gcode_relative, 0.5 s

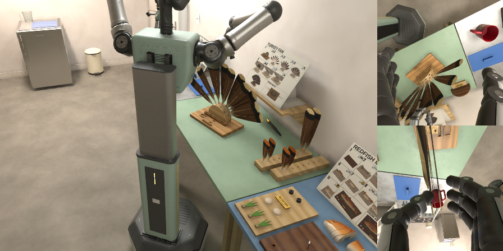R 488 -171 403, 12 36 -93, -85 52 9, 20, tips 0 -20 145, 23 18 146, 0 18 147, -23 18 147. L 479 200 563, 0 0 -100, 99 16 0, 126, tips 0 76 145, 23 -74 147, 0 -74 147, -23 -74 147. Base. Camera -1320 -554 1120, 80 25 -54, 31 -95 1

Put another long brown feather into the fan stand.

T1 G91 G1 X-6.4 Y-18.2 Z42.5 A0.0 B0.0 C0.0 S19.4
